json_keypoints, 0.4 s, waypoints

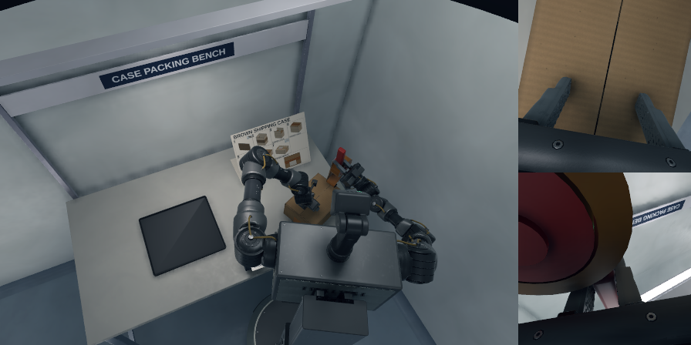R 646 -85 306, 52 76 38, -77 61 -17, 22. L 505 15 119, 33 -27 -90, -63 -78 0, 76. Base. Camera -353 208 1649, 55 4 -83, 10 -99 2
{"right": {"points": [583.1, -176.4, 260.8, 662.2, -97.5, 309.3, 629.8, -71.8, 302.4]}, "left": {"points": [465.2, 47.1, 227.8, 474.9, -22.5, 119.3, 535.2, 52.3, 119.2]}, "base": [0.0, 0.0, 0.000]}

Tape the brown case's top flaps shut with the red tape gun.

{"right": {"points": [567.3, -163.4, 253.8, 635.7, -75.7, 300.0, 620.5, -63.6, 295.3]}, "left": {"points": [465.8, 47.2, 222.2, 475.0, -22.3, 113.3, 535.9, 53.9, 113.5]}}
